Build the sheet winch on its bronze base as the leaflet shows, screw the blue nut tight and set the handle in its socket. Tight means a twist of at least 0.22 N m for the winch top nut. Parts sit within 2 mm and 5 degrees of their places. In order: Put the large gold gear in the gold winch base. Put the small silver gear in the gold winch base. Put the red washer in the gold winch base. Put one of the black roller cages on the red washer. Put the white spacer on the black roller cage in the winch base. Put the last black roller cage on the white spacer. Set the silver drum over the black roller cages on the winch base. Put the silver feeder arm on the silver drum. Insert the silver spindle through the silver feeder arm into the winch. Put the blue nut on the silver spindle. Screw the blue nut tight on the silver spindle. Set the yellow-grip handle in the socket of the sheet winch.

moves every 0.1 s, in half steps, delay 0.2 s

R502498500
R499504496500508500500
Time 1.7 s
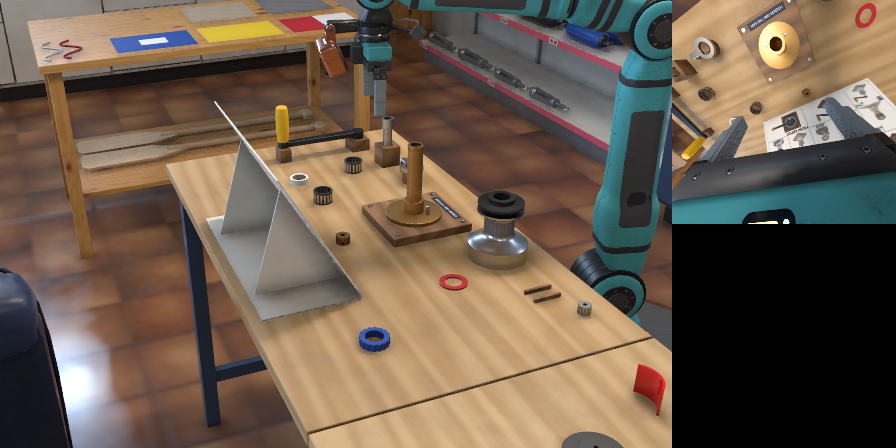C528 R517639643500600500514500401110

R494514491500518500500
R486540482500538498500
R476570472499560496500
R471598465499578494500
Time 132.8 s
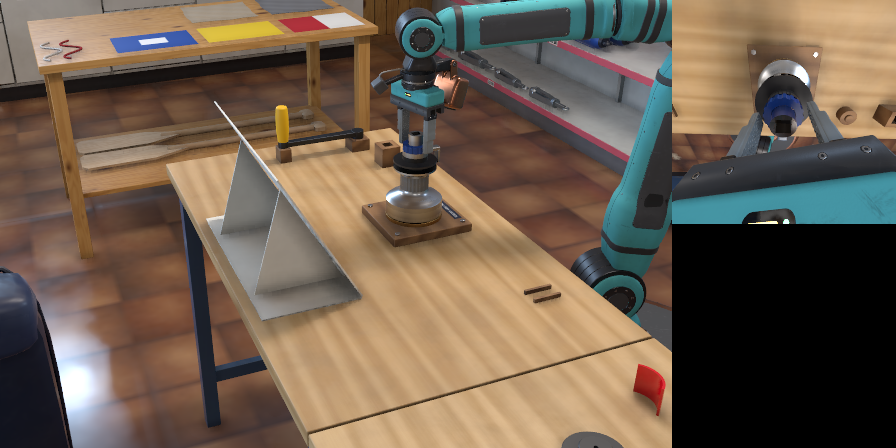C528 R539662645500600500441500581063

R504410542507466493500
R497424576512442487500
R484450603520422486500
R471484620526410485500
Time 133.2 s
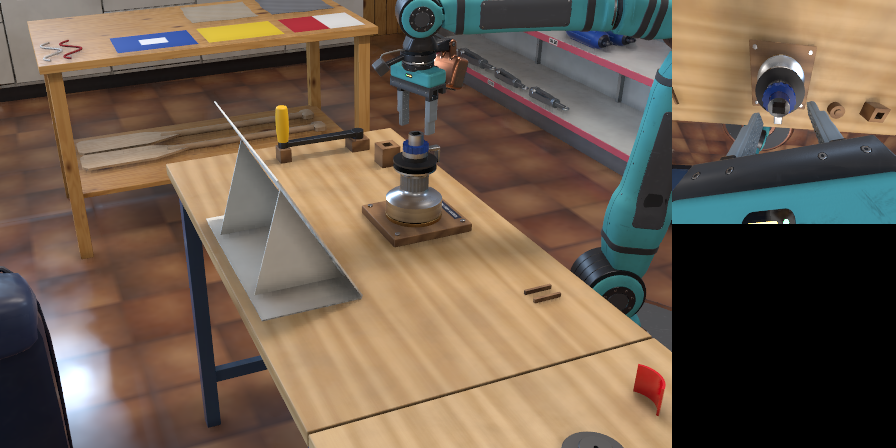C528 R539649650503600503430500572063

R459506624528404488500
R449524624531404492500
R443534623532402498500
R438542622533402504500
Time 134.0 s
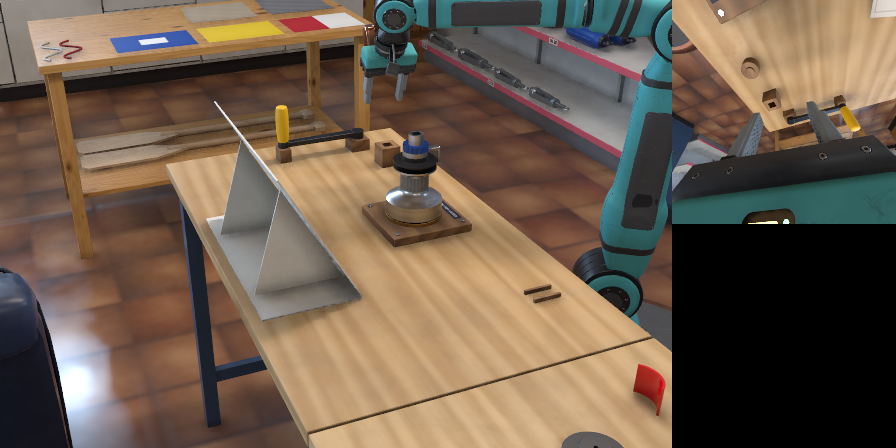C528 R522653691488593534405500468052

R444546588518424521500
R450542579514432520500
R457538570512438518500
R462534567510444518500
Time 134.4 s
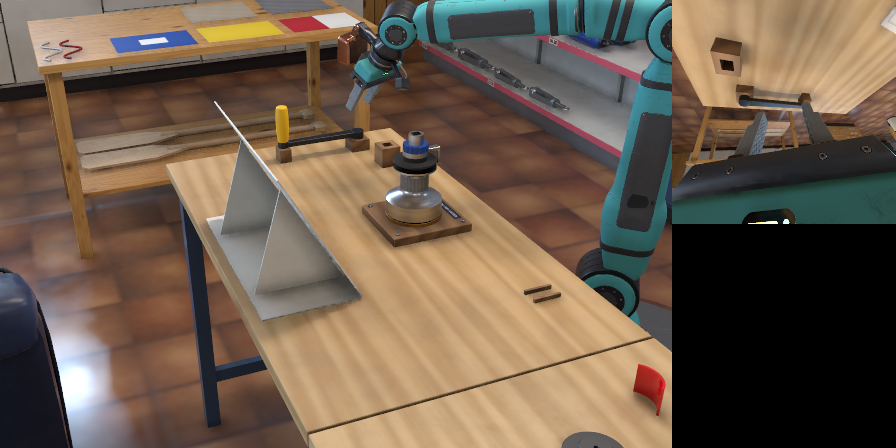C528 R508664712456585530442499418050

R465532562508446519500
R467532560505448517500
R469530559503448518500
R470530557502448518500
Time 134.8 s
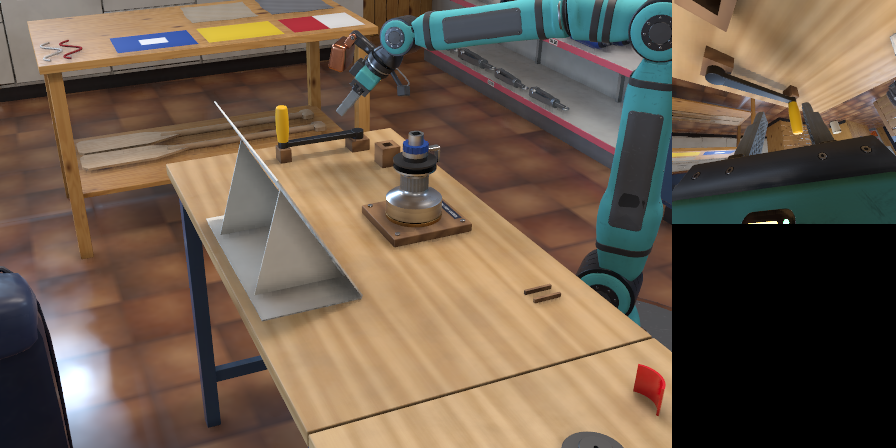C528 R501670722441579517472500404050

R474530556500448518500
R476532556500446518500
R480530553500448518500
R488524543499458515500
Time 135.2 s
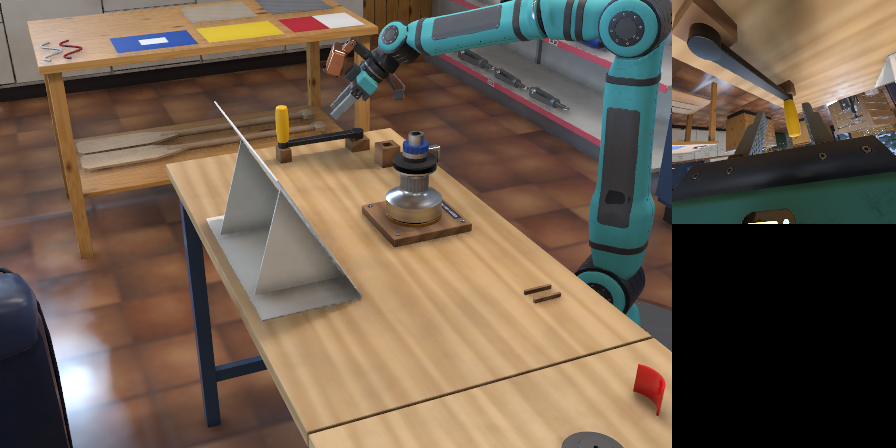C528 R495677735430571493509499400050

R495518527498470511500
R500508512
R502504502498494502500
hold
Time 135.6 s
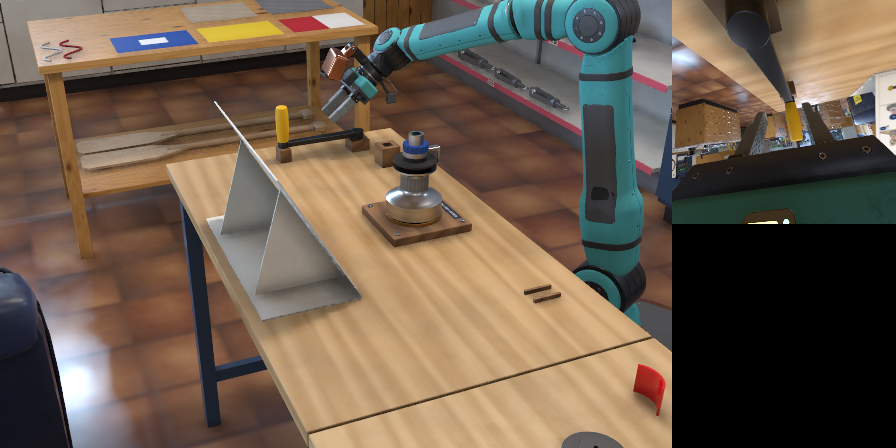C528 R492682742428564474534500406050

hold
hold
hold
hold
R502496498
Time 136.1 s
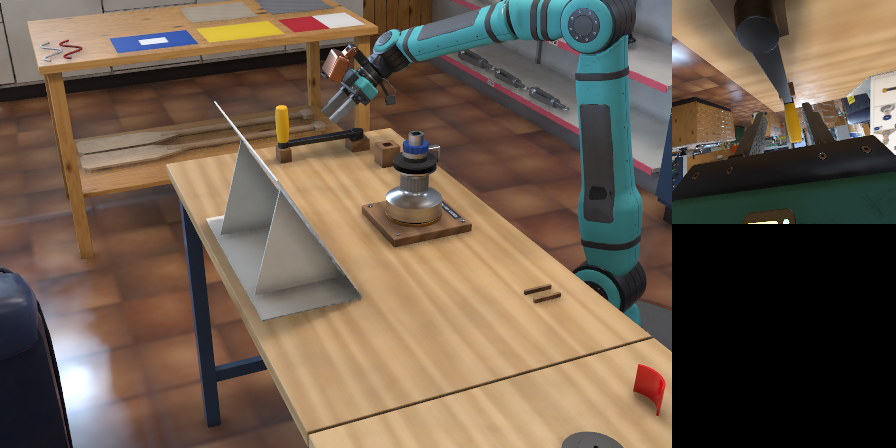C528 R492682742428564473535500406050

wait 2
R502514498
R501534496
R501560496500498500500
R501574496
R502576498
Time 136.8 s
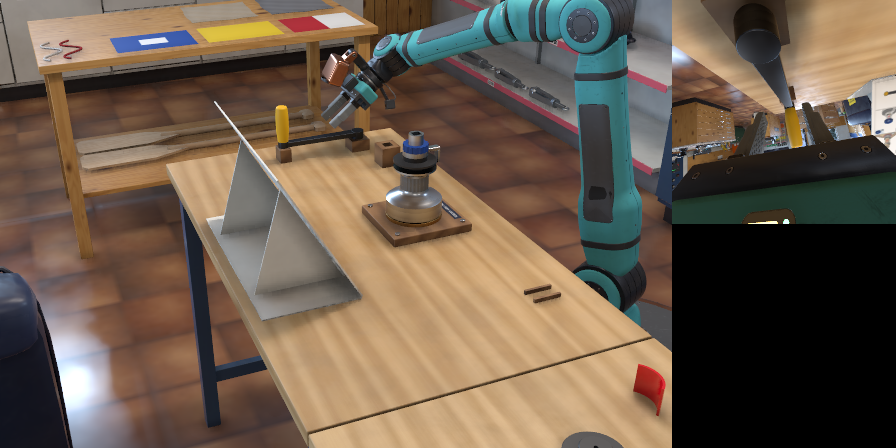C528 R492688742428564473535500406050

R502564498
R502542498
R502526498
R502512500
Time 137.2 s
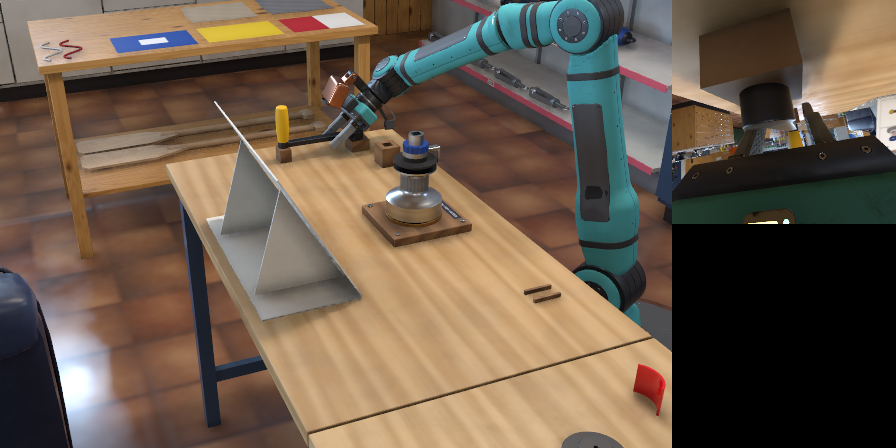C528 R492700742428564472536500407050

hold
hold
R502498498500500500500
hold
R502498498500500500460
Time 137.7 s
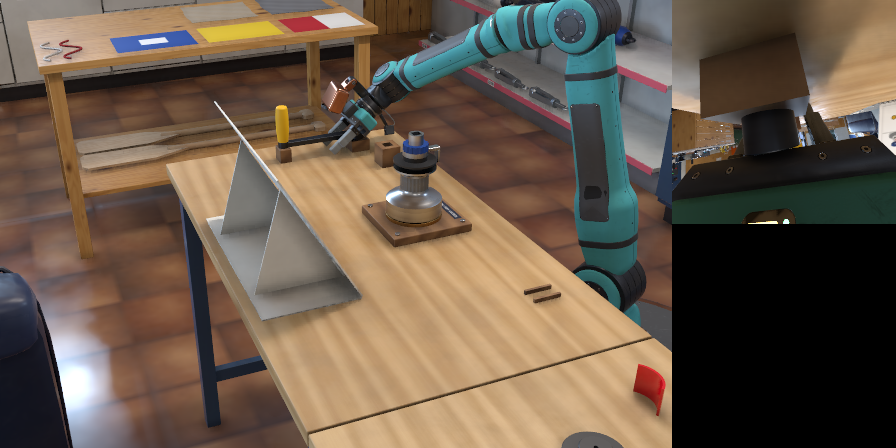C528 R492702742429564473536500407050

R502498498500500500460
R502498500500500500460
R502498500500500502475
hold
hold
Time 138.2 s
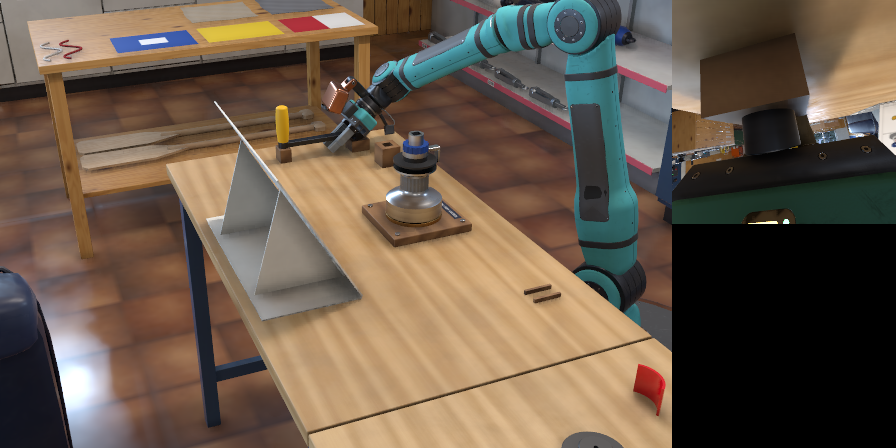C528 R492702742429565473536500407024

R502498498
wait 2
R502482498
R502460498
R503428495
R510402490500502502500
R522388469498514502500
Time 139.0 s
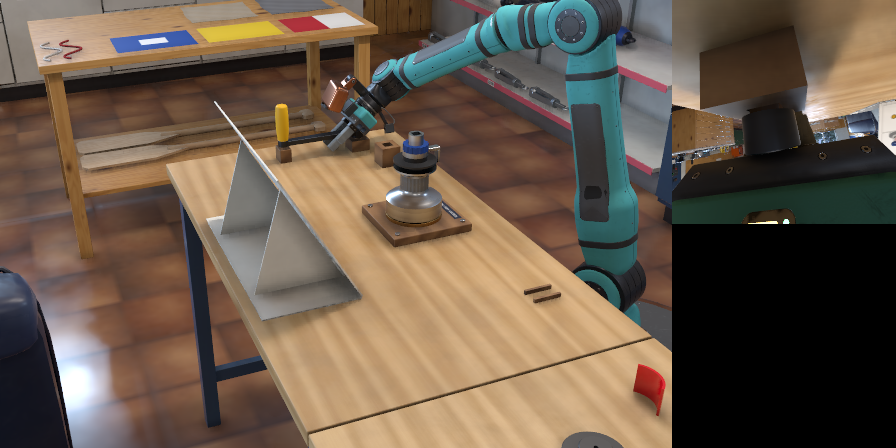C528 R492700742429565473536500407024

R538384444498530502500
R549396419500546502500
R555410408501556504500
R550432413501554504500
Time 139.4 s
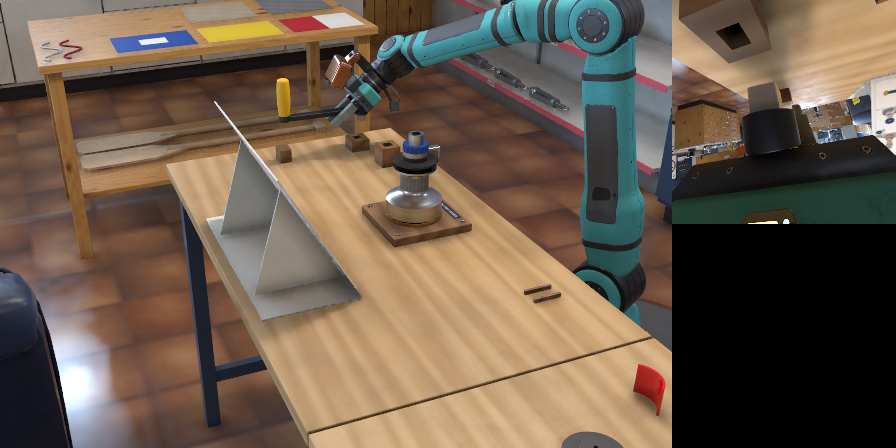C528 R496679735426565481524499403024

R543450426500546502500
R536462436500540502500
R533464440500540502500
R531464441500538502500
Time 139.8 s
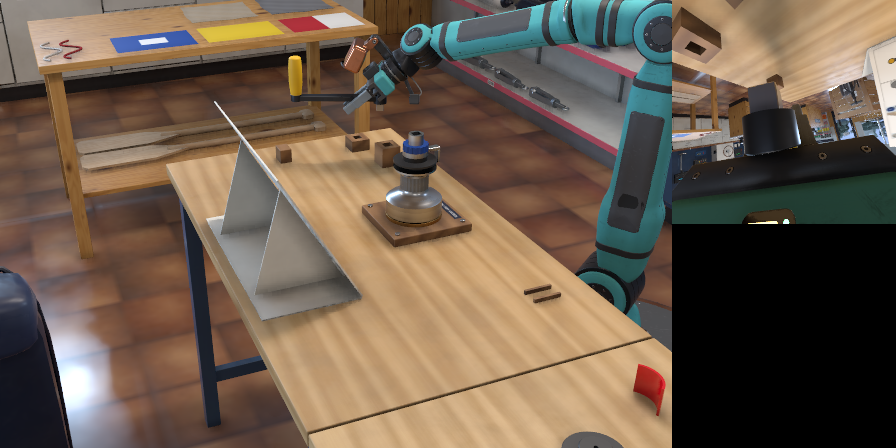C528 R504669721424564505493500400024

R528468446500534502500
R526472446500532502500
R526472448500532502500
R526472446500534502500
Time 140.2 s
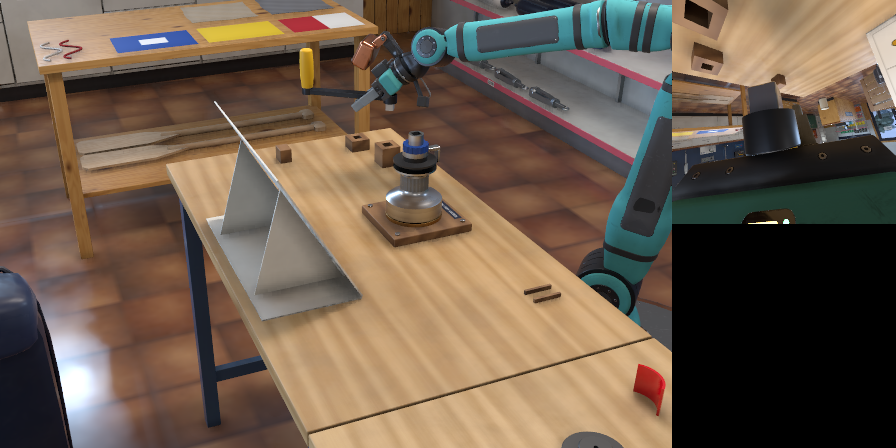C528 R510663711427564524469500405024

R526472444502536502500
R527470440502538502500
R529470439502538502500
R532470433500542502500
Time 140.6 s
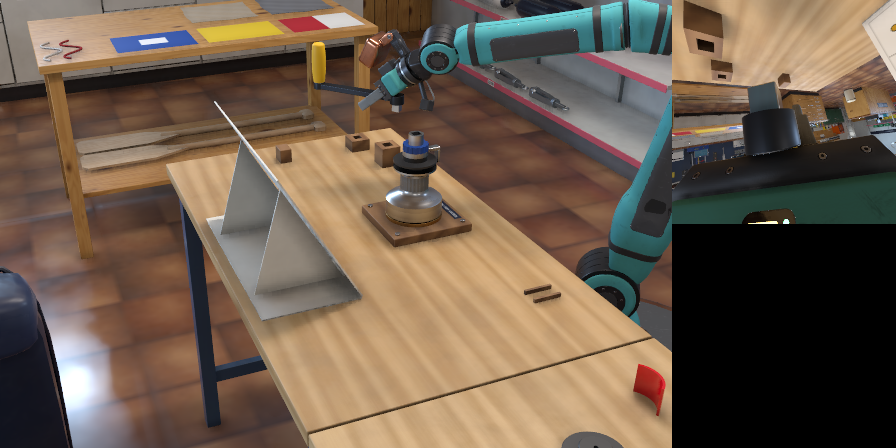C528 R515659701434564539449500414024

R534468422500546502500
R538466413502550502500
R539468407502548502500
R540474404502546500500
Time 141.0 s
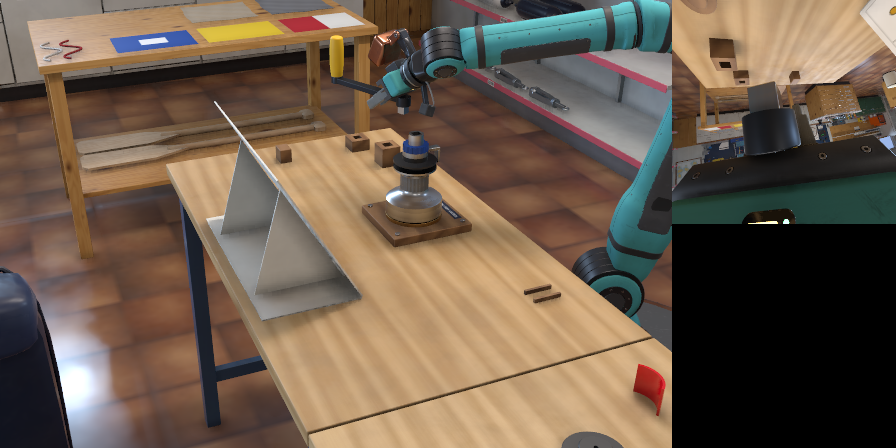C528 R521653686449563558424499435024

R536484413502538500500
R532492426502528498500
R524502448500518498500
R516508468500510498500
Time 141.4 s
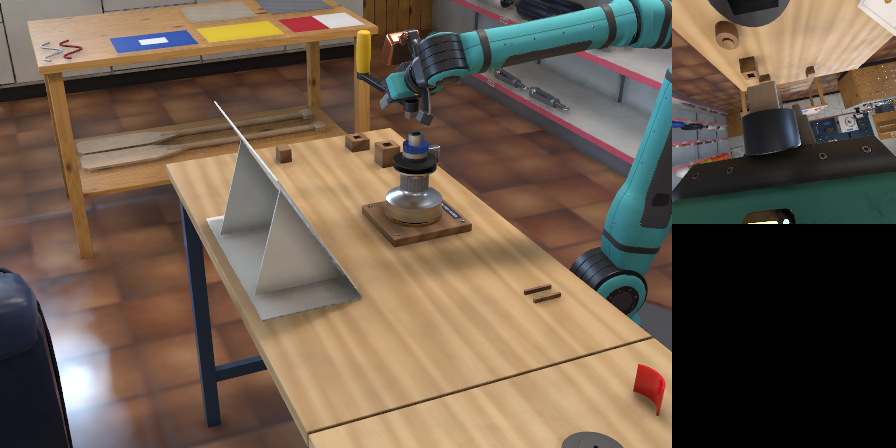C528 R527649671465562570410499456024

R509510484
hold
hold
hold
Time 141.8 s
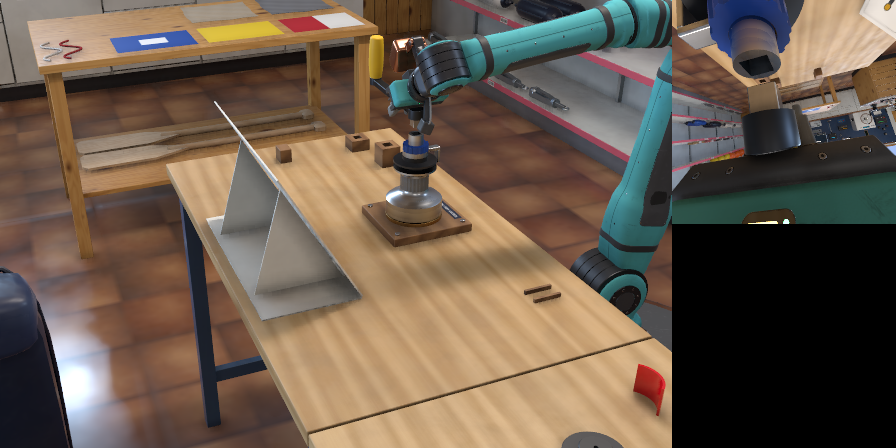C528 R531650664471562573407499464024

hold
R502496502502500500500
R502500502
R503508504
R505514503
R504512501
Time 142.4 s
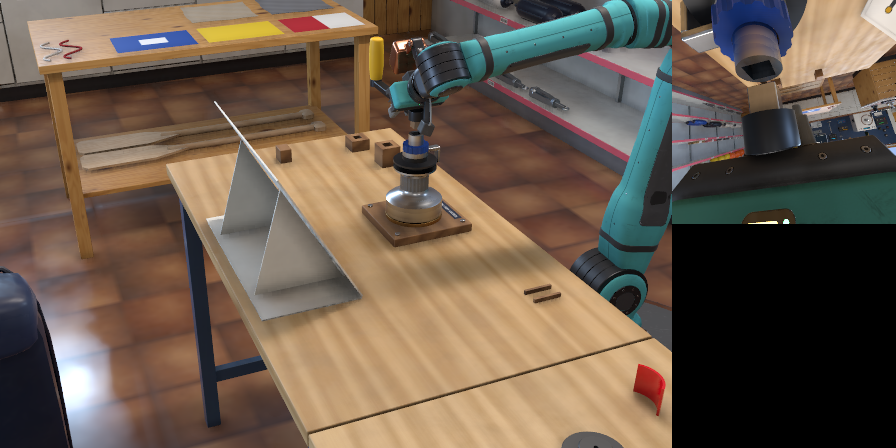C528 R531651664472562573407500464024

R504510501
R502508500
R502508500
R502508500
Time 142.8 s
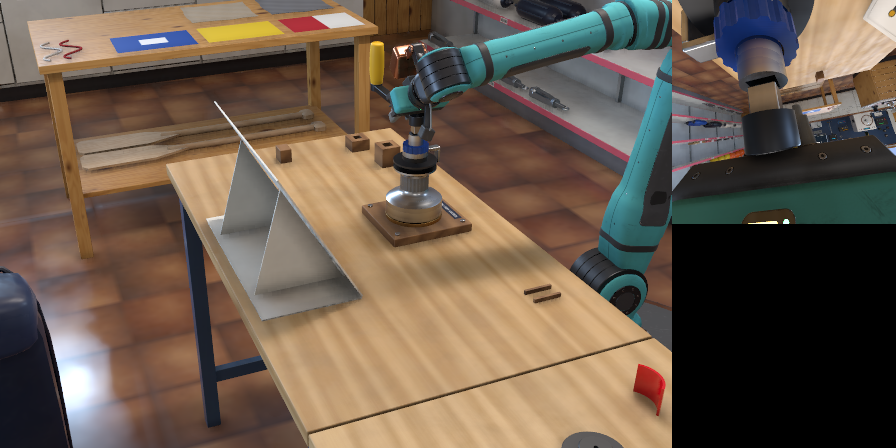C528 R531653664472562573407500464024

R502506502
hold
hold
R502504502
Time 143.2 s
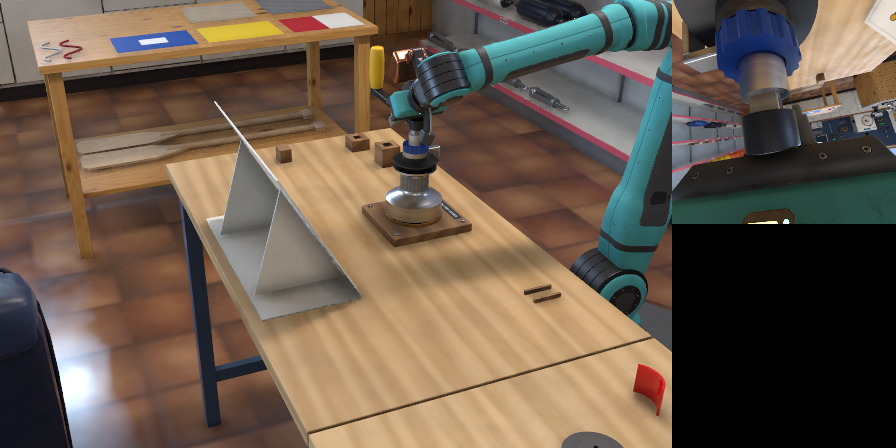C528 R531655664472562573407500464024

R502510502
R502514502
R502512502
R502508502
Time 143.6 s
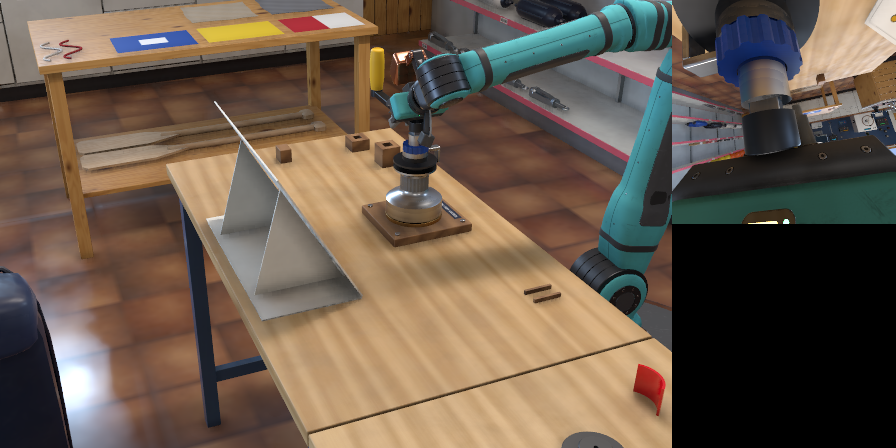C528 R531657664472562573407500464024

hold
hold
hold
R500500502504500501526
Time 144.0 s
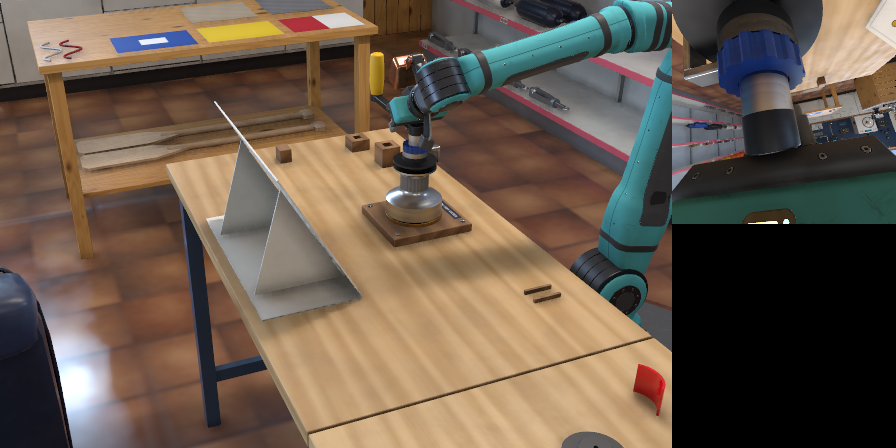C528 R531658664472563572407500464024

hold
hold
hold
hold
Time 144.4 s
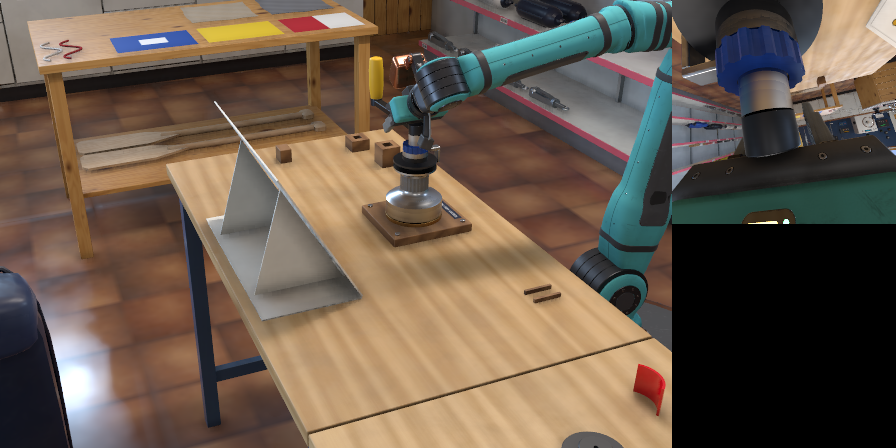C528 R531658664472563573407500464050

hold
R502486500
R502464500
R504430497
R506404491
R513394473
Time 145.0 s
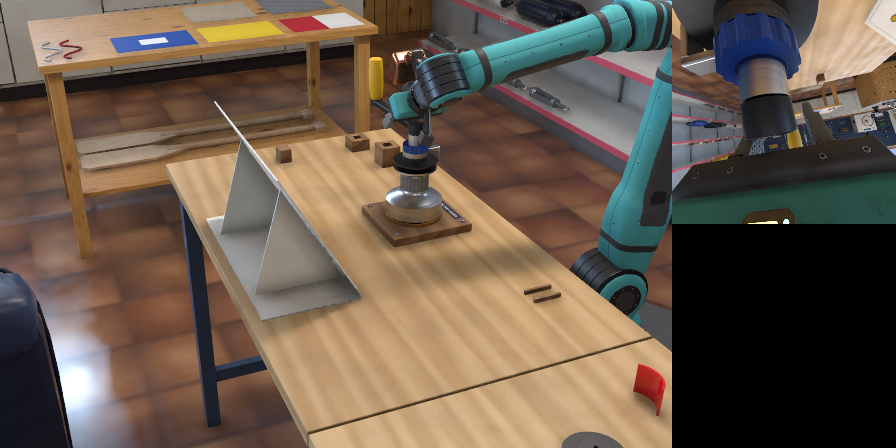C528 R531655664472562573407500464050

R519402453
R521424443
R521444443
R518466456
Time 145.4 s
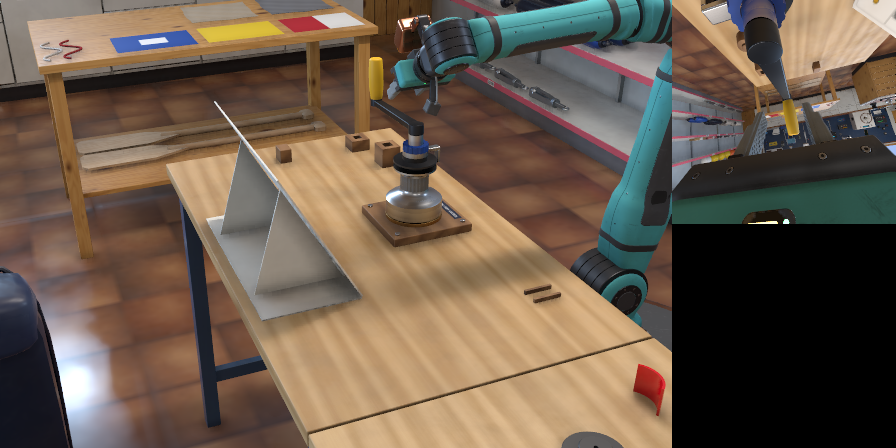C528 R533636658472562573407500464050

R514480469
R509490484
hold
hold
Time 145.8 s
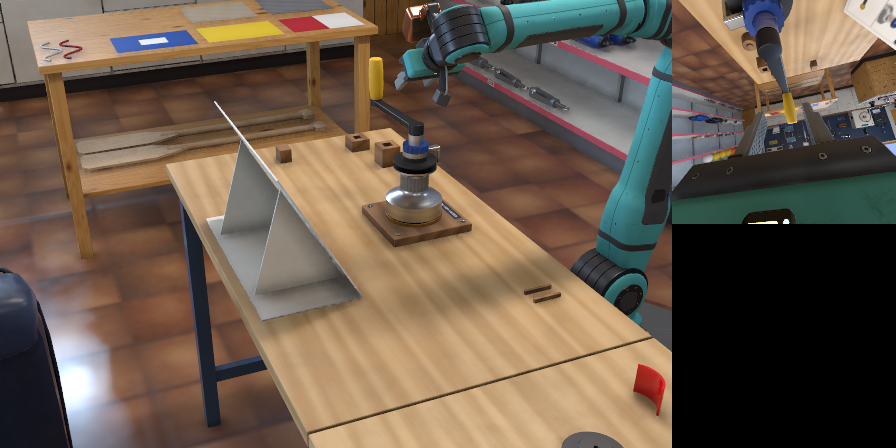C528 R536630650472561574407500464050

hold
hold
hold
R503498504
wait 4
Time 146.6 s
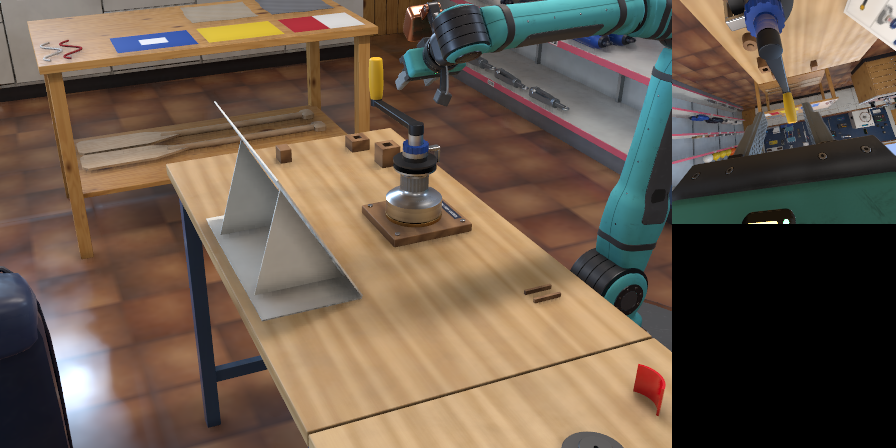C528 R536630650472562574407500464050

hold
hold
hold
hold
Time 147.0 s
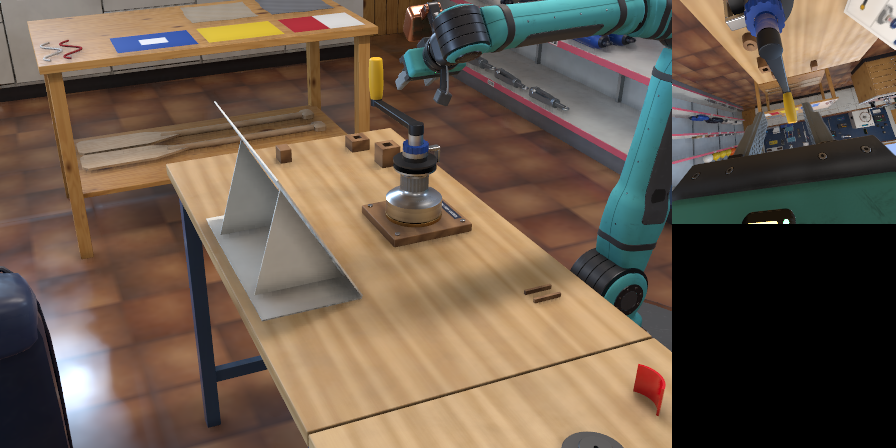C528 R536630650472562574407500464050

hold
hold
hold
hold
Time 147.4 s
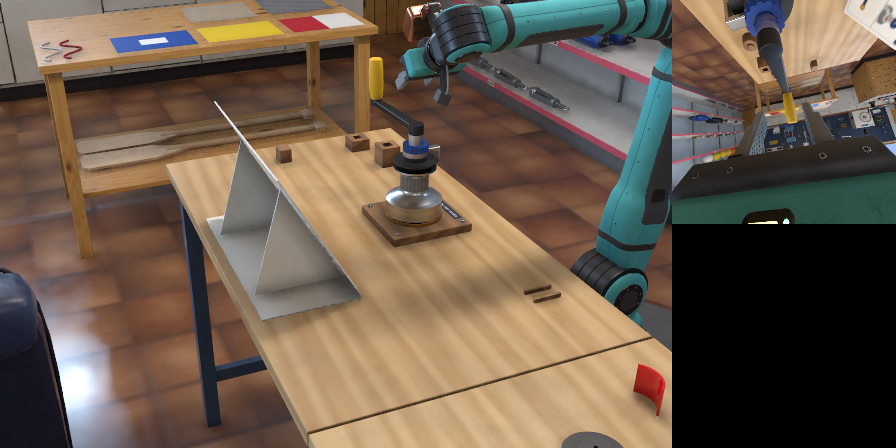C528 R536630650472562574407500464050

done
